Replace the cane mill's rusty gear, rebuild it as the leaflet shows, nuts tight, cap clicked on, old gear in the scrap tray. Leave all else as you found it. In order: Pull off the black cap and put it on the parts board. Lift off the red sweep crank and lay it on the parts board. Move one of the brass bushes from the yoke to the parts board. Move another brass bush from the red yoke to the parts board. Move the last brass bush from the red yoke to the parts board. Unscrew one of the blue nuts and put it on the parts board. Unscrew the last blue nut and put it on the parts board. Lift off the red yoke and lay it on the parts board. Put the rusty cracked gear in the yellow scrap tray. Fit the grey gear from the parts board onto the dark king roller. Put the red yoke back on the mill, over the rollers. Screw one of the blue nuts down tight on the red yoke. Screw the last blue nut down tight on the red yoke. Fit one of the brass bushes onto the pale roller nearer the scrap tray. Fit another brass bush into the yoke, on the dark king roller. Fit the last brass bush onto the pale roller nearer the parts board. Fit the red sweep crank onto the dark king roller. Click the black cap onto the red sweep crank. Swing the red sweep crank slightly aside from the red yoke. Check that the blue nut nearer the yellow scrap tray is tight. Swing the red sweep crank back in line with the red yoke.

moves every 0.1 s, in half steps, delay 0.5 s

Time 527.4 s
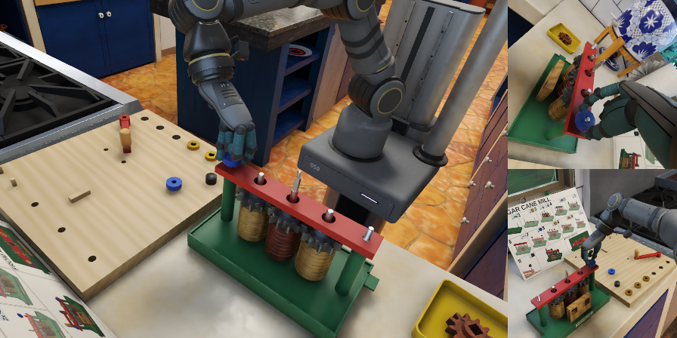C537 R500578358499600499554499416004t499528605i527552605m505537562e546528424

Rt511509497i493490496
Rt510510497
Ri496488497
Rt503498500i497501500
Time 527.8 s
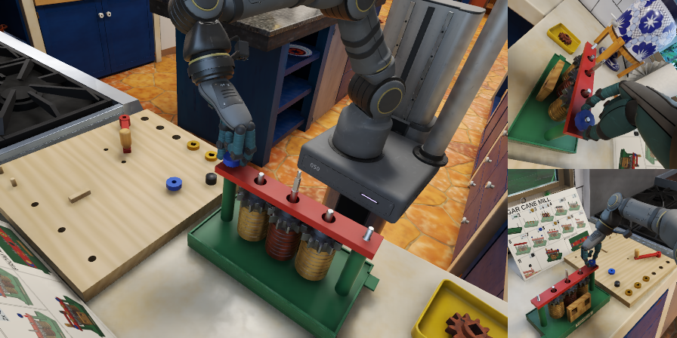C537 R500578358499600499554499416008t502526605i524554606m505537562e546528424

Rt501496500i498504500
Rt500495500i499505500
Rt496496500i503503500
R500500500t490499500i509500500
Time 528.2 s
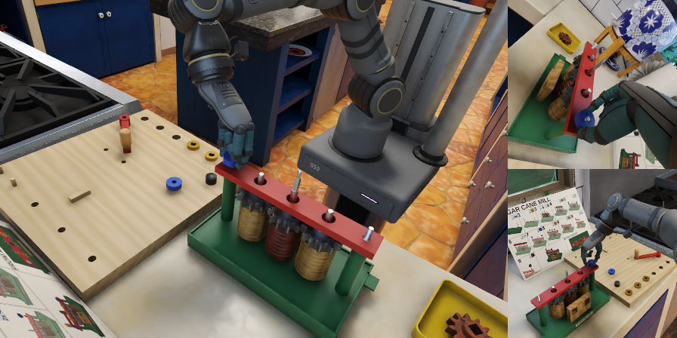C537 R500578358499600499554499416013t509522605i516557605m505537562e546528424

Rt485504500i514495500
Rt486508499i514492500
Rt493509499i507492499
Rt502511499i499490498
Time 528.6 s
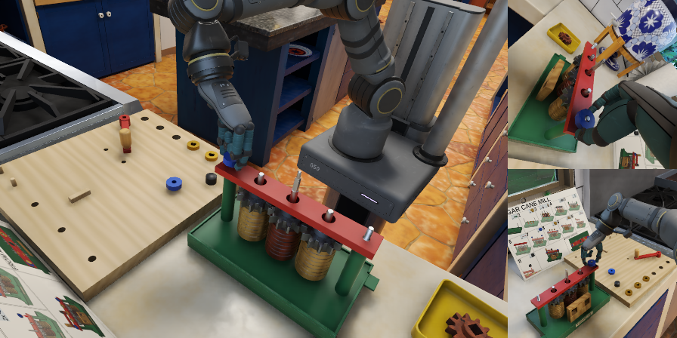C537 R500578358499600499554499416019t512518605i512562605m505537562e546528424

Rt509513500i494488497
Rt510512499i493488497
Rt510506500i494491498
Ri494491497
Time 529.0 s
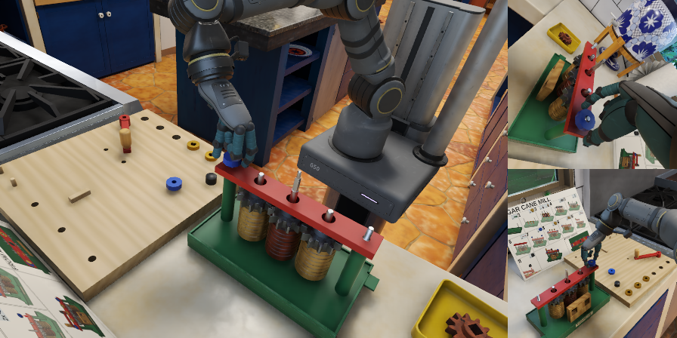C537 R500578358499600499554499416013t496521605i528557605m505537562e546528424

Rt510506499i493491497
Rt511506498i493491496
Rt512507498i493491496
Rt512509497i493491496
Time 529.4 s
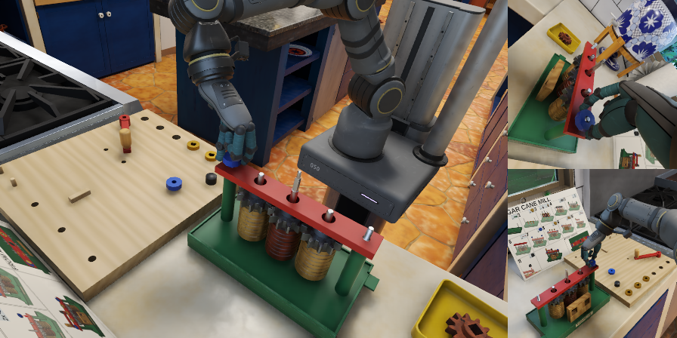C537 R500578358499600499554499416004t499528605i527552605m505537562e546528424

Rt511510497i493490496
Rt510511497i495489497
hold
Rt502497500i498503500
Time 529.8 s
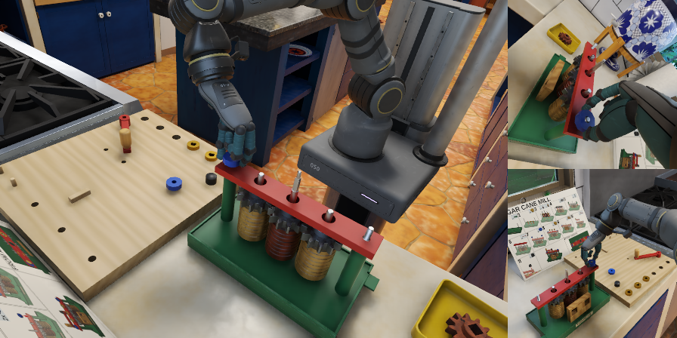C537 R500578358499600499554499416009t502524605i522555605m505537562e546528424

Rt501494500i499505500
Rt499495500i501505500
Rt494498500i507502500
Rt487503500i513497500
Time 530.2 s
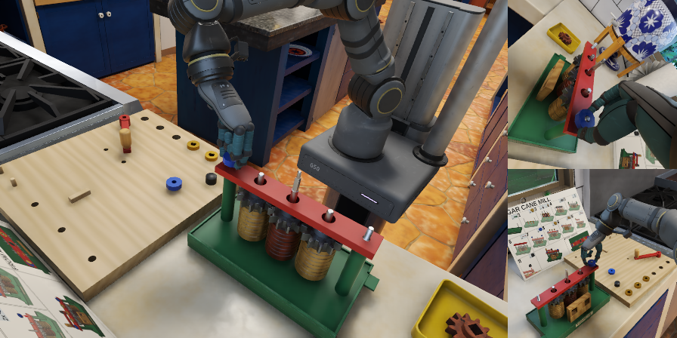C537 R500578358499600499554499416013t510522605i514557605m505537562e546528424

Rt485507500i515493500
Rt489508499i510492499
Rt498509500i502491499
Rt506512500i495489498
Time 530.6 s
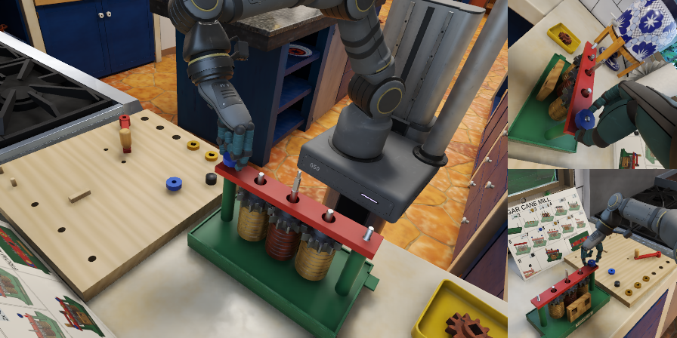C537 R500578358499600499554499416020t511517605i513562605m505537562e546528424

Rt510513499i493487497
Rt510507500i493490497
Rt510506500i494491497
Rt510505500i493491497
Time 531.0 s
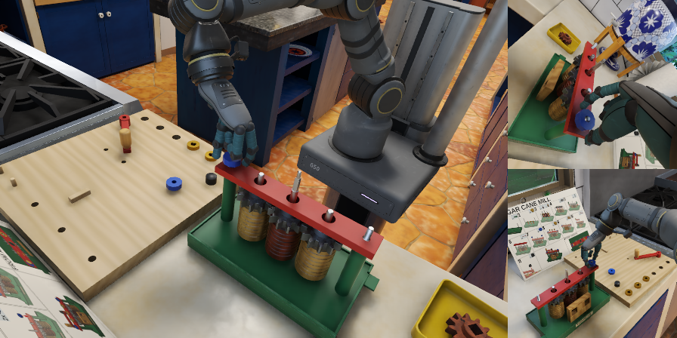C537 R500578358499600499554499416011t496523604i529555605m505537562e546528424

Rt510506498i493491496
Rt511507498i492491496
Rt512508497i493491496
Ri494490496
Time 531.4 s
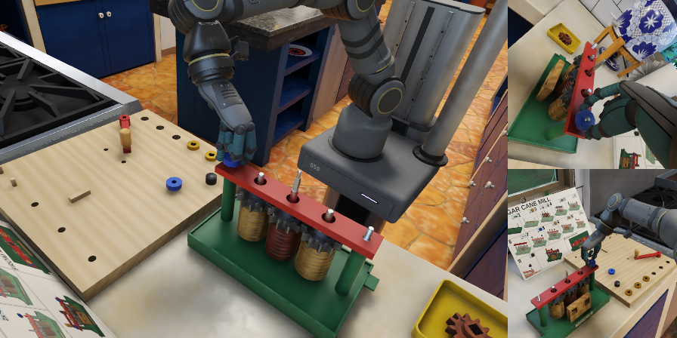C537 R500578358499600499554499416005t499528605i526552605m505537562e546528424

Rt510511497i495489497
hold
Rt502498500i497501500
Rt501495500i499504500
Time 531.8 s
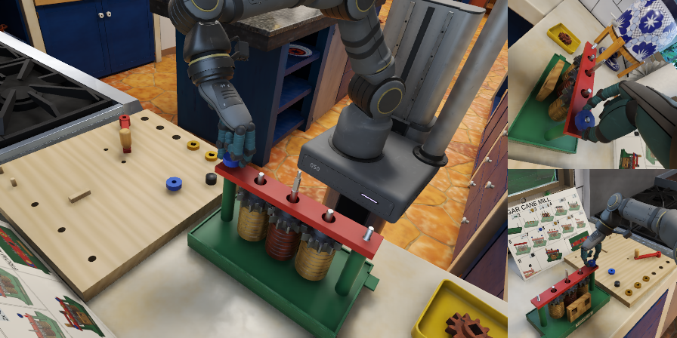C537 R500578358499600499554499416010t504524605i520556605m505537562e546528424

Rt499495500i500505500
Rt495497500i504503500
Rt489501500i511499500
Rt485505500i514494500
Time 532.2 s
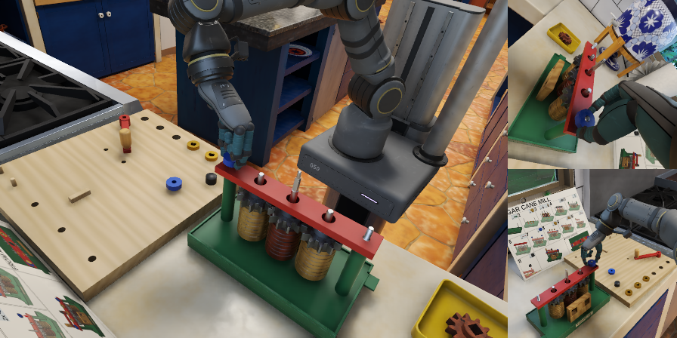C537 R500578358499600499554499416013t512522605i513558605m505537562e546528424

Rt487508499i513492500
Rt495509499i506492499
Rt504511499i498490498
Rt509513500i493488497
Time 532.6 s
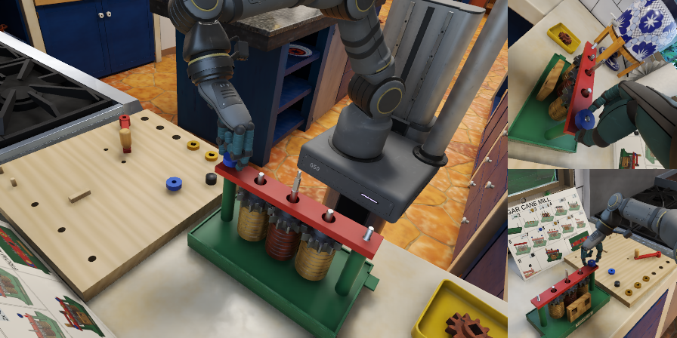C537 R500578358499600499554499416020t509517605i515562605m505537562e546528424

Rt511508500
Ri494491497
Rt510506499i494491497
Rt510506499i493491497
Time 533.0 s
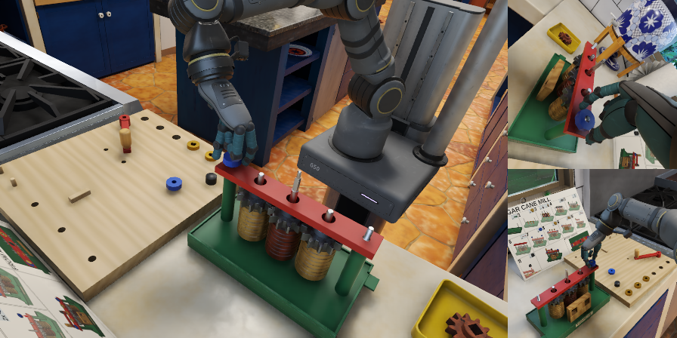C537 R500578358499600499554499416008t496525604i529554605m505537562e546528424

Rt511507498i493492496
Rt511508498i492491496
Rt512509497i493491496
Rt511510497i494490497
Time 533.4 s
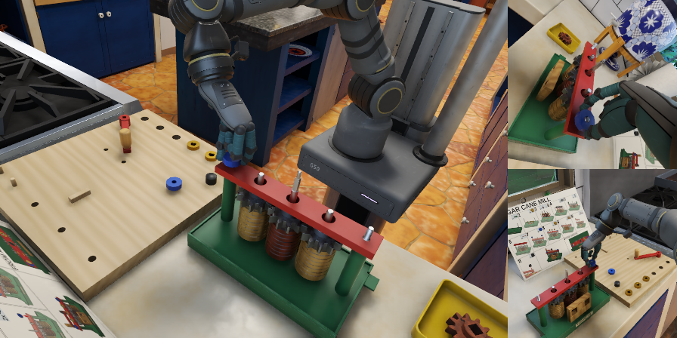C537 R500578358499600499554499416005t500527605i526553605m505537562e546528424

Rt510511497i496489497
Rt504498500i496501500
Rt502496500i498503500
Rt501494500i499505500
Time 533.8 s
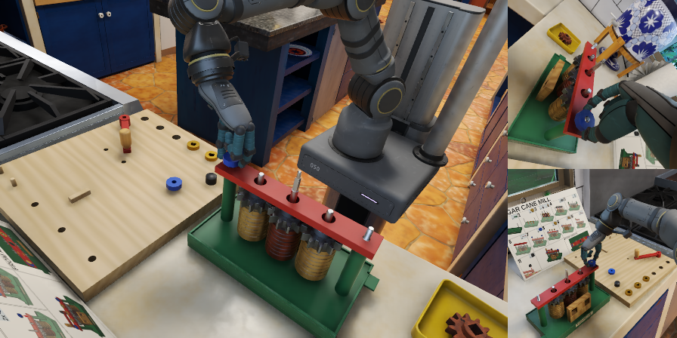C537 R500578358499600499554499416010t503524605i521556605m505537562e546528424

Rt498496500i502503500
R500500500t492499500i508501500
Rt486504500i513496500
Rt485507499i514493499
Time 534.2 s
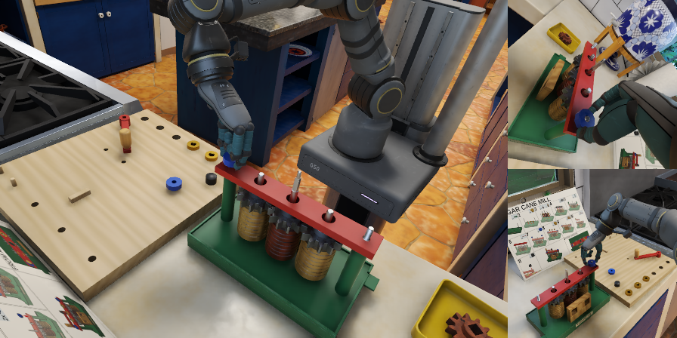C537 R500578358499600499554499416015t511521605i513559605m505537562e546528424

Rt491509499i509492499
Rt500510500i501491499
Rt508512500i495488498
Rt510512499i493487497
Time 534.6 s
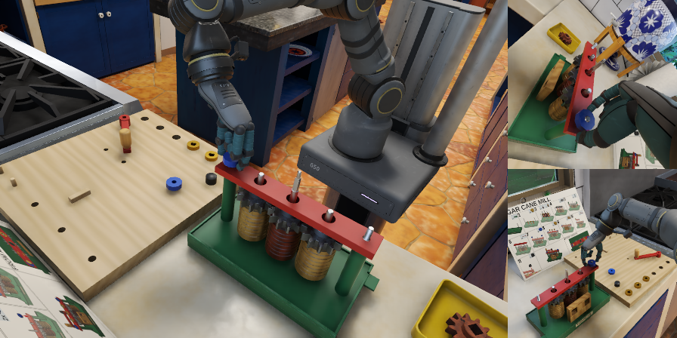C537 R500578358499600499554499416020t507517605i517562605m505537562e546528424

Rt510507500i494491497
Ri493491497
Rt511505500i493492497
Rt511506498i493491496
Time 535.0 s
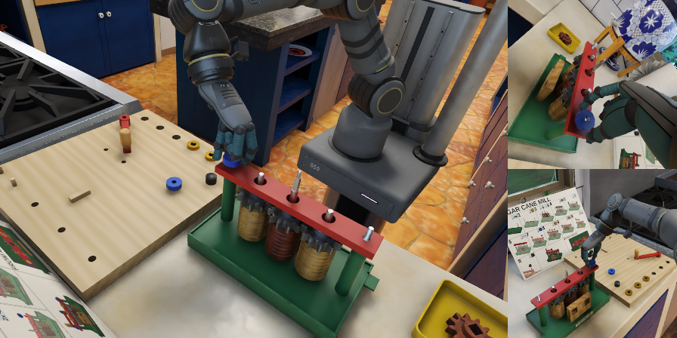C537 R500578358499600499554499416006t497526605i528553605m505537562e546528424

Rt511507497i493491496
R498500502t511509497i493491496
Rt511510497i494490497
Rt510511497i495489497
